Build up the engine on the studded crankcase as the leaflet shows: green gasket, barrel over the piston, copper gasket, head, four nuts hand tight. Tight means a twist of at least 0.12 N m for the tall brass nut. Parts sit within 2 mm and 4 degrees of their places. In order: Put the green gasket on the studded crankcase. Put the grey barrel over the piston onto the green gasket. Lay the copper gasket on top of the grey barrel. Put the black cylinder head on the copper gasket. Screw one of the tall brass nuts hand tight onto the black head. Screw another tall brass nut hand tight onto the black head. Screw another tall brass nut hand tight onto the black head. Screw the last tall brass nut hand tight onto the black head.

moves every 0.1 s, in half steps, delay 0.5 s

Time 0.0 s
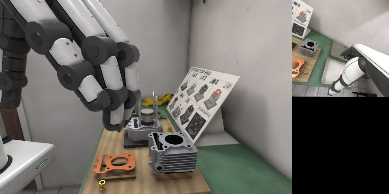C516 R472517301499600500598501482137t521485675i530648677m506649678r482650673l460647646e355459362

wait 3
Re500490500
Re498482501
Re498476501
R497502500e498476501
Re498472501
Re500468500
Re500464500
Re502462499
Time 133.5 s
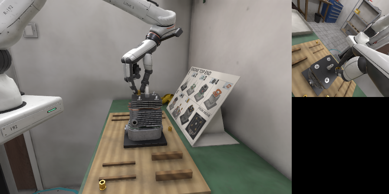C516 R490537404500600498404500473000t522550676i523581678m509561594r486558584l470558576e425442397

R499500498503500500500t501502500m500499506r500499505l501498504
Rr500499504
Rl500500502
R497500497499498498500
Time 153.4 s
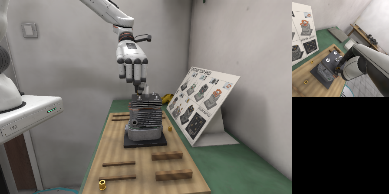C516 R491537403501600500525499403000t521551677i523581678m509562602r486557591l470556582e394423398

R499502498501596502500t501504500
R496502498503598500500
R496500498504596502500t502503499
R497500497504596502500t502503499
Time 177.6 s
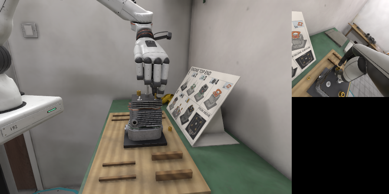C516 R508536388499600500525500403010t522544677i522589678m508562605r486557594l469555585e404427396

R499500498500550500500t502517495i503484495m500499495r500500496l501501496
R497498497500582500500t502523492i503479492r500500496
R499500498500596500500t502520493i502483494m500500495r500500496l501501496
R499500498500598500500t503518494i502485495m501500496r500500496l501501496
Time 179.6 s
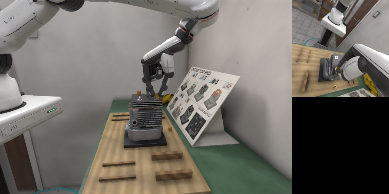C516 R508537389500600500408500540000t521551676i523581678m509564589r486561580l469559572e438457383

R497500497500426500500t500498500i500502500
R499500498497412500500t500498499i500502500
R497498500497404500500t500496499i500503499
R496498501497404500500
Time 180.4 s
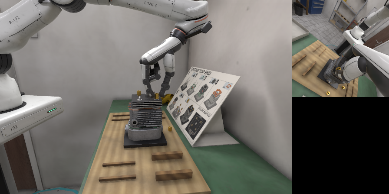C516 R508537388500600501406501466006t521547676i523584677m509564589r486560580l469559572e436454393

R498494501499402498500t501500500m500497507
R498494501499404498500m499498505r500500503l501498504
R498496501500406497500i500501500m499499505r500500503
R496496501499438496500l501499504
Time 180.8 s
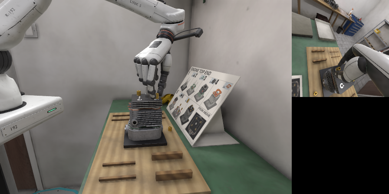C516 R507537388499600501445500416009t521545676i522587678m510562591r486559582l469558574e427444397

R496496501499478496500m500501502r500500503
Ri500499500m500501502r500500503l500501502
Rm500501502
Rm500501502r500499502l500501501
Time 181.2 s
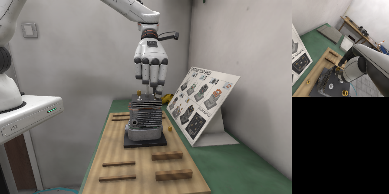C516 R508537388498600500516500401008t521545676i522588678m509559601r486558589l470555580e410430397

hold
Rt500503501i500495500m500501501
Ri500494500
R497498497502504499500t500504500
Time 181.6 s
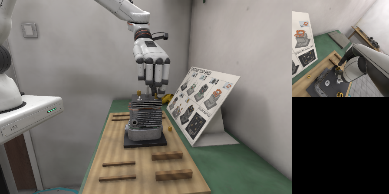C516 R508537388500600499534499406009t521545676i522589678m509560604r486558592l470555584e402426395

R497498497500510500500i500497499
R499498498501532502500t500509497i501491497m500500497r500501498l501500498
R499498498501566502500t501513496i502488496m500499495r500500496l501501496
R499498498500592500500t501515495i502486495r500500496
R497498500500602500500t503516495i503485495m500500495r500500496l501501496
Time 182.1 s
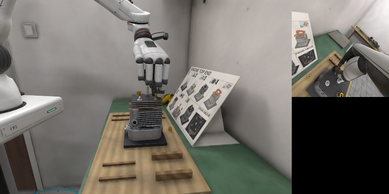C516 R508537388500600499532499405004t521548677i522583678m509562605r486557594l470555584e402426395

R499500498501602502500i502486495m500500495r500500496l501501497
R499500498501604502500r500500496l501501497
R497498497501602502500t504514496i502487495m500500496r499501496l500501497
R497498497503602503500t503513496i502488496m500500496r499501496l500500497
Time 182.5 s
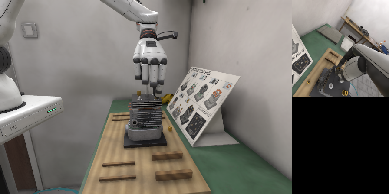C516 R508537388500600500498500400000t520550676i523580677m509561602r486557591l470556582e409430397

R499500498504602502500t503512496i502489496m500500496r499501496l500500497
R499500498503602500500t503512497m500500496r500501496l500501497
R497498497503598500500t503511497i501490497m500501496
R497498497504590499500i501489497r500502498l500501498
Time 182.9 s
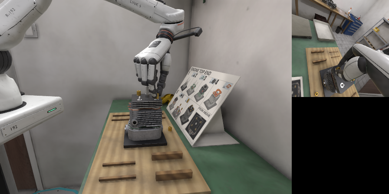C516 R507537388501600499422500438000t520550676i523580677m509561596r486557586l470558577e430448397

R499498496504570499500
R497498497504534499500t503511497i502490497m500501499r499502499
Rt503509498i501492497r499502499
Rt503507498i501494498
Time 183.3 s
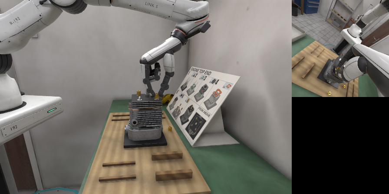C516 R507537389500600499400500500000t521550676i523580677m509562592r486558581l469558574e438457390

Rt503506499i501496499
R499498498500494500500t501503499i500497499
R497498497499482498500t500501500i500499500r500499500
R497500497499462498500t500499500i500500499
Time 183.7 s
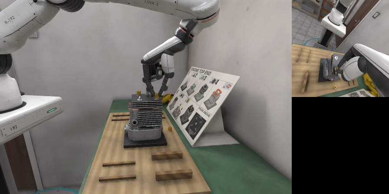C516 R507537389499600500408499540000t521550676i523580678m509563590r486560580l469559572e438458383

R497500497500438500500t500498500i500501500
R499500498498420501500t500498500i500501500
R499498498497408500500t500497500i500502500
R497498500497402500500t500497500i500503499
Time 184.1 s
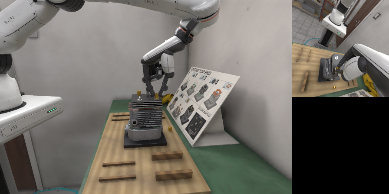C516 R508537389499600501407499536002t521550676i523581678m510564589r485561580l469559572e438457383

R497498500497400500500t500498500
R497496500497400500500i499503500m500498504r500499502l501498503
R497494500497402500500i499502501m500496506r500498506l500498505
R497496500497402497500m499499510r500499505l501496506
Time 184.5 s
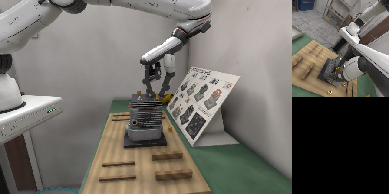C516 R508537388500600501402500478006t521547676i523584678m510564589r486560580l469559572e437456391

R497496500497404497500m499500507r500499509l501499507
R498494501499402498500m500500505
R498494501499402498500m500500503r500499506l500501504
R496496501500416497500m500500503r500500503l500500503
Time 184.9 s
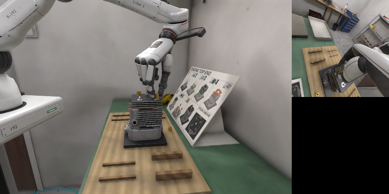C516 R508537388499600501444500417008t521545676i522587678m510561593r486559582l469557575e425443398

R494496502500456497500m500500503r500500502
Rm500500503
R500498500500500497500m500501503r500500501l501500501
hold
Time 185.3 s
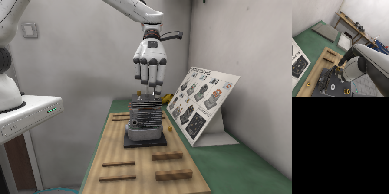C516 R508537388498600500505500400008t521545676i522588679m509560600r486557591l470556581e412432398

hold
Rt500504500i500494500
R497498500500502500500t500505500
R497498500500508500500
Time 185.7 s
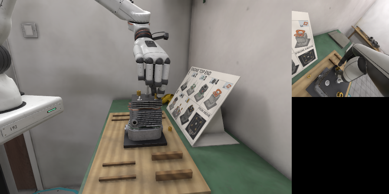C516 R508537388499600500533500406008t521545676i522588678m509561604r486557593l469556584e402426395

R499498498500520500500i501496499
R497498497500552500500t501506498i501492497m500500498r500500497l500500498
R497498497500584500500t501509497i502489496m500499495r500500496l501500496
R499500498500598500500t501508498i501493498r500500496
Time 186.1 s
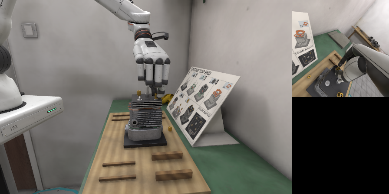C516 R508537388500600500533500406006t521547677i522585679m509562605r486557594l470556584e402426395

R499500498500604500500t502510498i501492498m500500495r500500496l501501496
R499500498501602502500t503512497i502490497m500500495r500500496l501501496
R499500498503602503500t503510497i501491497r500501496
R497500497503602503500t503506498i501493498m500500496r500501496l500501497
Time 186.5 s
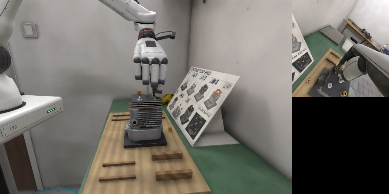C516 R507537388500600500505500400001t521549676i523581678m509562604r486557592l470556583e407429396

R497500497503602500500t502504499i500495499m500500496r500501496l500501497
R500500497503602500500t502503499i500497499m500501496
R500500497503600500500t502502499i500498499m500501499r499502499
R499500496503594500500i500498499m500501502r499501502l500500502
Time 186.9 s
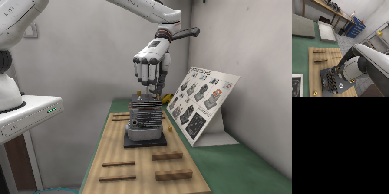C516 R507537388500600499427500432000t520550676i523580678m509561597r486557587l470557578e429447397

R497500497504582499500t502501500i500498499m500500504r500500503l500499503
R497498497504548499500t502505499i501495499m499500504r500499503l500499503
Rt502509498i501491498m499500500r500500499l501500500
Rt502513496i502489496m500501497r500501497l501501498
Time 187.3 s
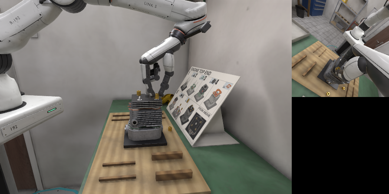C516 R508537389500600499400500492001t520550676i523581678m509562593r486558583l470558575e437456391

R497498497502500499500t502511497i502490497m500500496r500501496l501501497
Rt501508498i501492497m500500496r500501496l500501497
R499498498502498499500t501505499i500495499m500500497r500501498
R497498497502486499500t500502500i500498500m500500501r500500501l500500501
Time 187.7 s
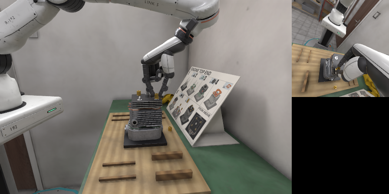C516 R507537389499600499408499539002t521549676i523581678m509562597r486558586l469557578e439458383

R497498497499472498500t500499500i500500499
R499500498497448500500t500499500i500501500
R497500500497426500500t500498499i500501499r500500501
R497498500499412498500t500497500i500502500
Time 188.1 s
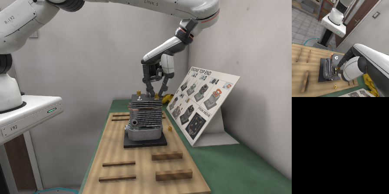C516 R508537388499600500408499539000t521550676i523581678m509563592r486559582l469558574e438457383

R496498498498404501500t500496500i500503499
R496498498496402501500t500498500
R497498500497402500500i499504500m500500503r500499502l500499502
R497494500497400500500m500501504r500498504l501498505
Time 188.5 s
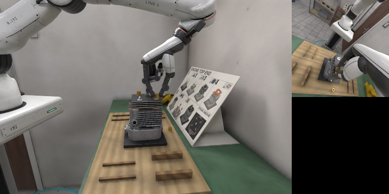C516 R508537388500600501401500511003t521549676i522583678m509563594r486559583l469558575e439458386

R499494498496402498500m500502505r500497505l501498505
R498496501497402497500m500500503r500498505l501499506
R498496501499402498500t500499501m500500503r500500503l500500502
R497496500499402498500m499500503r500500503l500500503
